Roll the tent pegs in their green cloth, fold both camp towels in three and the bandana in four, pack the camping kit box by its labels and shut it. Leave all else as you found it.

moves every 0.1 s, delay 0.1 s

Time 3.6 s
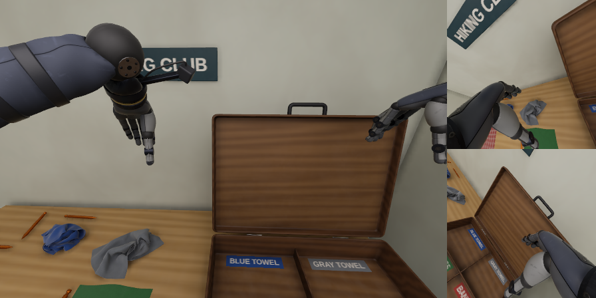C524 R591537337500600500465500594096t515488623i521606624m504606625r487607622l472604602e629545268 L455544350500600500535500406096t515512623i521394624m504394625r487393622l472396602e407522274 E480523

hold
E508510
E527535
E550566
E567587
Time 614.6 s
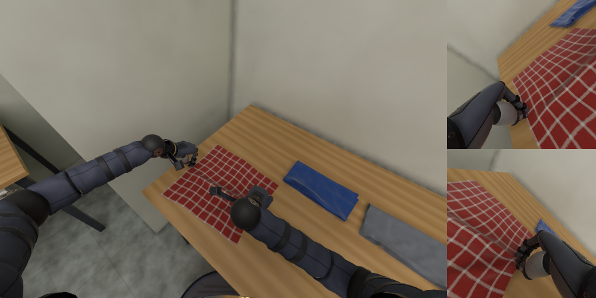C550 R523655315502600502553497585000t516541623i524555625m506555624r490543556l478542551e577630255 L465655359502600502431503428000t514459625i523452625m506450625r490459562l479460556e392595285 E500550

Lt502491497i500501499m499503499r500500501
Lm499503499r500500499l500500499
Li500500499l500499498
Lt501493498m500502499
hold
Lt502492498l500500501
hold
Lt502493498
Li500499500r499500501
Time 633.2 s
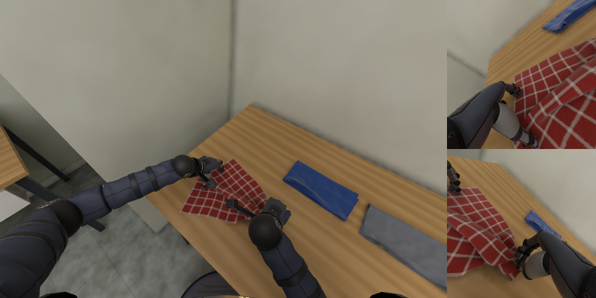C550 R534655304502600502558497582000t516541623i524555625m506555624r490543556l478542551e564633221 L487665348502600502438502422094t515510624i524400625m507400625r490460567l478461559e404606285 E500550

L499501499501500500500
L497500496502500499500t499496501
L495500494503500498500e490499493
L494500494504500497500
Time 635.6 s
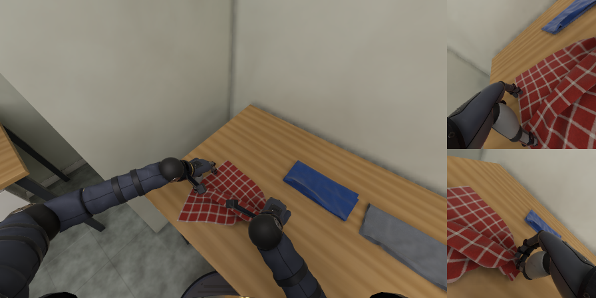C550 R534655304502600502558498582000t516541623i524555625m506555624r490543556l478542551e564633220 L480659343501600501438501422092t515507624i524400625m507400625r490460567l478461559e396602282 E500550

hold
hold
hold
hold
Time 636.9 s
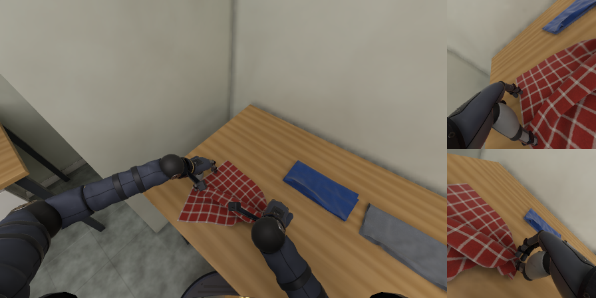C550 R536656302502600502558498582014t515534624i523562625m506563625r490541561l478541554e566633218 L480659344501600501438501422091t515507624i524400625m507400625r490460567l478461559e396602282 E500550

R502483498t500494500r500500502l500500502
R501487499r500500502l500500502
Rr500500502
R500499500l500500502
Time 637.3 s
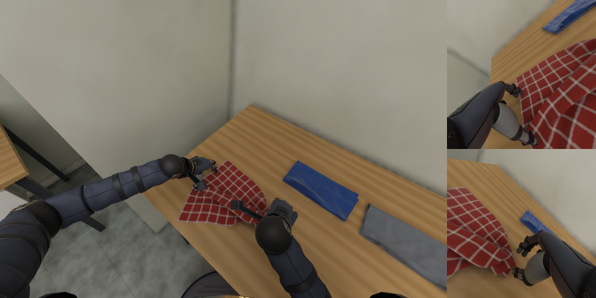C550 R537650301502600502558497582029t515525624i523569626m506569625r490541564l478540557e566633219 L480659344501600501438501422091t515507624i524400625m507400625r490460567l478461559e396602282 E500550

Rr500499501
R500499501500499500500 L500499499500499500500t500495500i500505500m500504500
R499492503500494500500 L498492497500494500500i500506500m500505500
R498484505500489500500l501499501 L496484494501489500500t499495500i500505500m500505500
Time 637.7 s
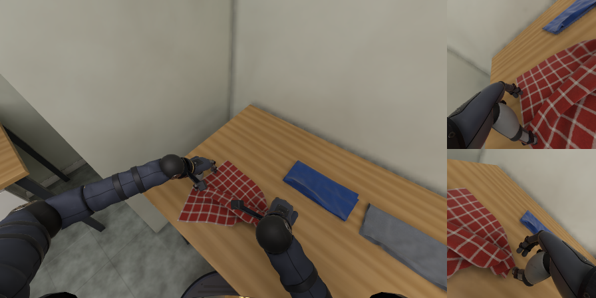C550 R537649302502600502555497584030t515525624i523569626m506569625r490540566l478540559e567633220 L480658343501600501441501419083t516503624i524405625m507403625r490460567l478461559e396603282 E500550

R498480505500487500500e512501515 L495479493501487499500t499495500i500505500m500505500
R498481506500486500500 L496480492501486499500t500495500i500505500m500505500
R499487509500485501500 L499487490500487499500t500495500i500505500m500505500
R501494511500485502500 L502494488500488499500t500495500i500505500m500505500
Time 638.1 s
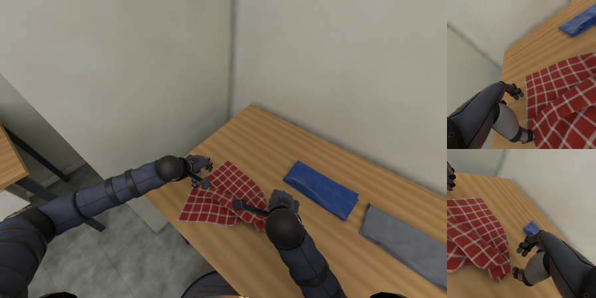C550 R536641305501600502536498593030t515525624i523569626m506569625r490540566l479539560e572633226 L478650340502600502459503409072t515497624i524411625m507409625r490460567l478461559e395604279 E500550

R502497513500484502500 L504496487500489499500t500495500i500505500m500505500
R502497513500484502500 L505496487500489499500t500495500i500505500m500505500
R502497513500484502500 L504497487499489499500t500496500i500505500m500505500
R502497513501484502500 L503497487499489499500t500496500i500505500m500505500e506507497
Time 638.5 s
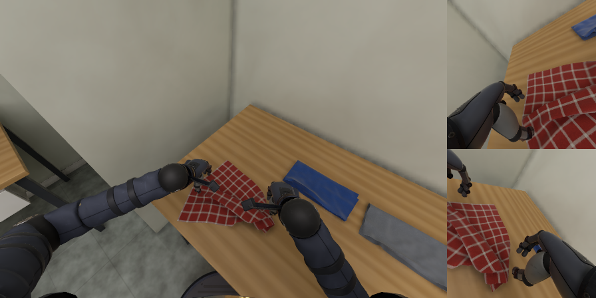C550 R537640311498600502512498599030t515525624i523569626m506569625r490540566l479539560e580631231 L480648334504600502475503403059t515491624i524417625m507416625r490460567l478461559e397609276 E500550

R502497512501484502500 L503496487500489499500t500496500i500505500m500505500e507507497
R502497512500484501500 L503496487500489499500t500496500i500505500m500505500e508509496
R502497513500485501500 L504497486499489499500t500496500i500505500m500505500e510510496
R501497513500485502500 L504497486499489498500t500496500i500505500m500505500e511510496
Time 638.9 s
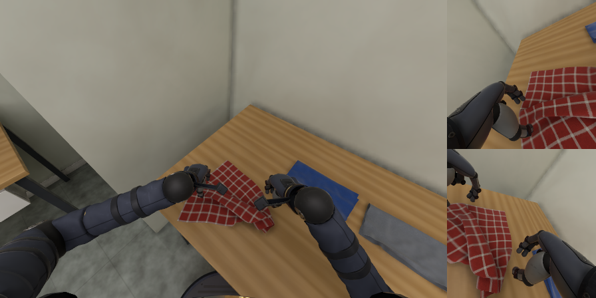C550 R537639317496600502488498599030t515525624i523569626m506569625r490540566l479539560e588628237 L481647328505600503492503400048t515486624i524424625m506422625r490460567l478461559e401613274 E500550

R501498513500484502500 L503496487499488499500t500496500i500505500m500505500e511510496
R502498513500484502500 L504496487500489499500t500496500i500505500m500505500e513510496
R501501512500485502500 L506499488500490499500t500496500i500505500m500505500e514510496
R499505510500485502500 L509503489500491499500t500496500i500505500m500505500e515511497
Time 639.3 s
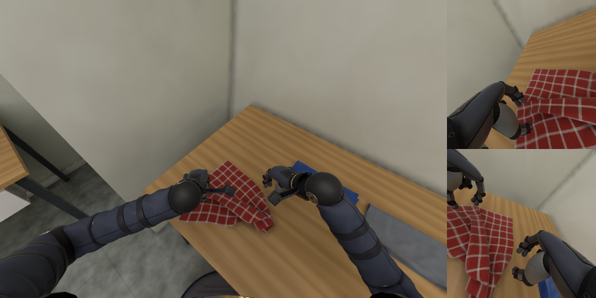C550 R538638322493600500465498593030t515525624i523569626m506569625r490540566l479539560e596624243 L483646322507600503509503400037t515482624i524430625m506429625r490460567l478461559e406617272 E500550

R498508510500484501500 L510504490500491499500t500495500i500505500m500505500
R498508510499484501500 L509504490500491500500t500495500i500505500m500505500
R498508510499485501500 L509503490500492500500t500495500i500505500m500505500
R498508510500485501500 L510503490500492499500t500495500i500505500m500505500
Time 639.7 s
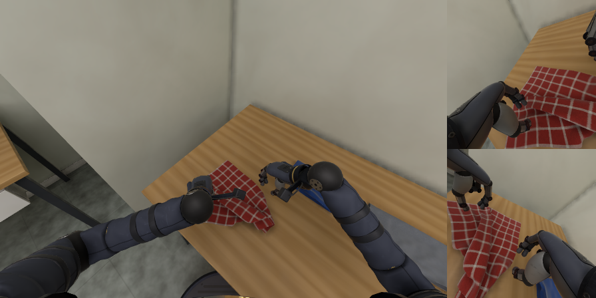C550 R537642326492600497443498582030t515525624i523569626m506569625r490540566l479539560e600621248 L487647318508600505522503403025t515476624i524436625m506435625r490460567l478461559e413621271 E500550

R497508509500485501500 L510503489500491499500t500495500i500505500m500505500
R497508509499485501500 L509503489501491499500t500495500i500505500m500505500
R498508510499484501500 L509503490501491499500t500495500i500504500m500505500
R498508510499484501500 L509504490500491499500t500495500m500504500
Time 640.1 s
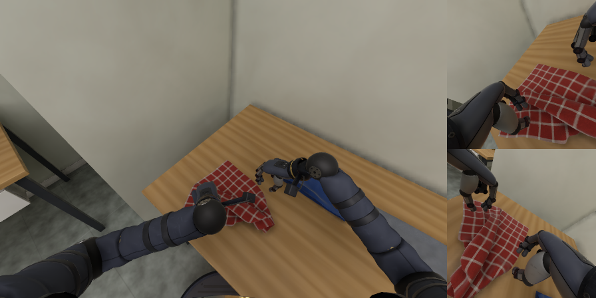C550 R535645330492599494425498566030t515525624i523569626m506569625r490540566l479539560e601618255 L492648314509599507535503407013t515470625i524442626m506441626r490460567l478461559e421625268 E500550

R498507510499485501500 L509504490500492500500t500495500
R497507510500485501500 L509503490500492500500t500495500
R497508510500485501500 L510503489500491499500t500497499i499502499m500502499r500500499
R498508509499486501500 L509503490500492499500t500493498i499504499m500504499r500500498l501499499
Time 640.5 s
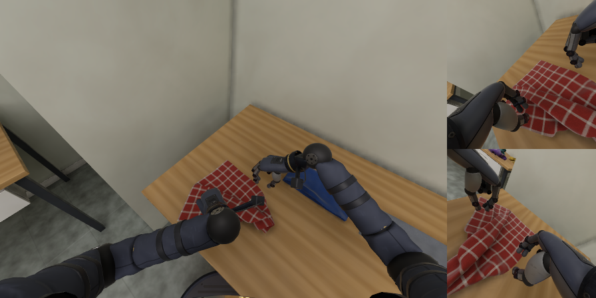C550 R534649335493599491412498547030t515525624i523569626m506569625r490540566l479539560e600616263 L496650309509599508547503412005t515464624i524444625m506444625r490460566l478461559e429629265 E500550

R499504506500491501500 L505502494500495499500t500499500i500499500m500499500r499500500l501500500
Li501498501m500498501
Lr500500501l500500501
hold
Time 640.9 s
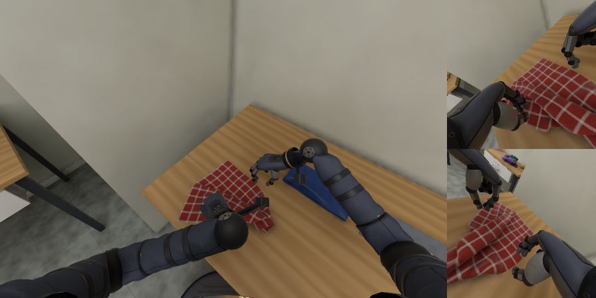C550 R534650336492599490408497540030t515525624i523569626m506569625r490540566l479539560e598616266 L497650307510599508551502414004t515463624i524443626m506444626r490460566l479461559e431629264 E500550

hold
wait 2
R500501500
hold
hold
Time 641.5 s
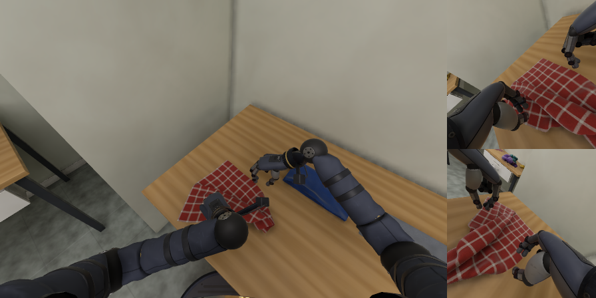C550 R534650336492599490408497540030t515525624i523569626m506569625r490540566l479539560e598616266 L497650308510599508551502414005t515463624i524443626m506443626r490460566l479461560e431629264 E500550

L501500500
hold
R498503501t500505500i500494500m500495500 L499504500500500501500e498498502
R494510504500500499500 L497511500e494499500
R491516506i500494500m500495500 L495516501499500501500
